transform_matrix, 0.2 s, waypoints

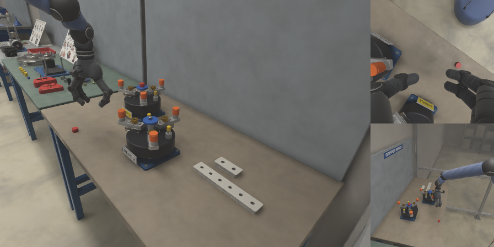R 682 -620 158, 0 0 -100, 9 100 0, 56, tips 0 -40 164, 15 39 166, -15 38 166. Base. Camera -48 -1140 540, 86 17 -48, 22 -97 5
matrix: -0.996 0.090 -0.002 0.682 0.090 0.996 -0.001 -0.620 0.002 -0.001 -1.000 0.158; gripper: 0.056; thumb: 0.000 -0.040 0.164; index: 0.015 0.039 0.166; middle: -0.015 0.038 0.166
base: 0.000 0.000 0.000

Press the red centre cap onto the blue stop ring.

matrix: -0.997 0.080 -0.006 0.693 0.080 0.997 0.005 -0.533 0.006 0.004 -1.000 0.099; thumb: 0.000 -0.040 0.165; index: 0.015 0.038 0.166
